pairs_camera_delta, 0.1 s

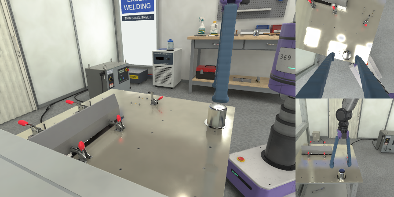R 251 -33 625, 3 93 36, 32 -35 88, 123. Camera 354, -3 -93 -37

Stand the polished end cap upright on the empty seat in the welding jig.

position x=+2 y=+13 z=+15 rotation rx=+0.8 ry=+5.0 rz=+2.3 grip=-3
